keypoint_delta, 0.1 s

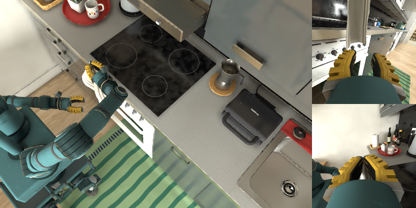R -254 1029 699, -64 0 76, 76 0 64, 1. L -358 1349 664, 100 0 -5, -5 0 -100, 37. Camera 2226, 3 89 45, 100 -3 0

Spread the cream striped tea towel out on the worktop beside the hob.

R500500500497500497504500503 L500500500500500504499500495
